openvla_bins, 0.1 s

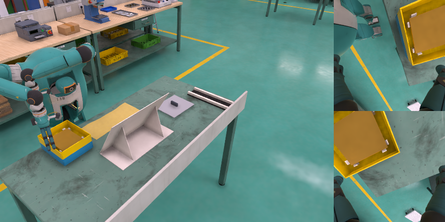R -586 138 1328, 3 84 54, 49 45 -74, 126, tips 0 -101 126, 12 102 129, -12 102 129. L -710 10 1512, 2 83 56, 49 48 -72, 126, tips 0 102 126, 12 -102 129, -12 -102 129. Base. Camera 1052, 0 -82 -57

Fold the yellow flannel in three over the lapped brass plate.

128 128 128 128 128 128 255 128 128 128 128 128 128 128 128 128 128 128 128 128 128 128 255 128 128 128 128 128 128 128 128 128 129 129 126
